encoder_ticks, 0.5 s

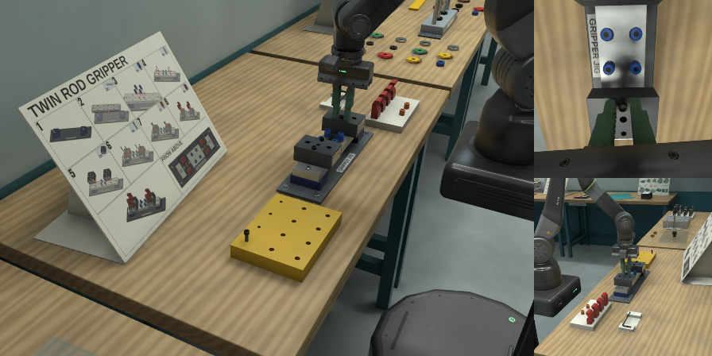R joints -28 29 110 0 42 -66, 412 116 97, 0 0 -100, 100 7 0, 15. Torso joints 501. Base. Camera 53 1173 616, 39 -75 -53, -88 -47 1
1725,2373,3297,2049,2521,1298,15,501,0,0,2048

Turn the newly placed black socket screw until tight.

1726,2372,3296,2052,2521,528,15,501,0,0,2048
